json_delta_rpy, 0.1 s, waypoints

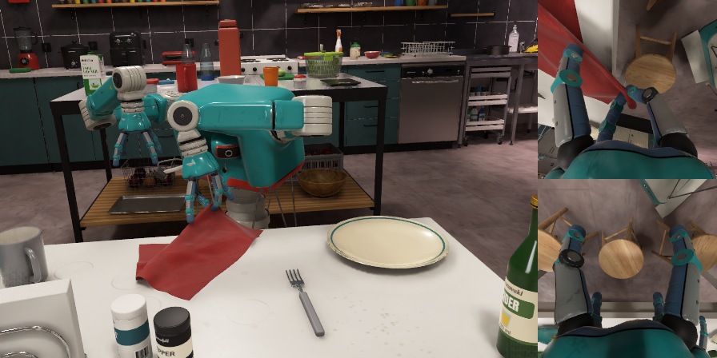R 447 9 102, 0 0 -100, 0 100 0, 126, tips 0 -73 123, 72 0 123, 0 72 123, -72 0 123. L 510 358 48, -4 26 -96, 15 -95 -26, 0, tips 0 5 124, 76 0 122, 0 -6 122, -75 0 122. Camera 1182 1079 426, -74 -60 -31, -63 78 -3

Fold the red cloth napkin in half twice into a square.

{"right": {"position": {"x": 0.3, "y": -0.3, "z": -0.3}, "rotation": {"roll": 0.3, "pitch": 0.1, "yaw": 0.0}}, "left": {"position": {"x": 0.0, "y": -16.8, "z": -15.3}, "rotation": {"roll": 2.5, "pitch": 0.1, "yaw": 3.2}, "thumb": {"thumb_x": 0.0, "thumb_y": -32.9, "thumb_z": -30.9}, "index": {"index_x": 0.7, "index_y": 0.0, "index_z": -0.4}, "middle": {"middle_x": 0.0, "middle_y": 39.9, "middle_z": -44.0}, "ring": {"ring_x": 0.1, "ring_y": 0.0, "ring_z": 0.1}}}
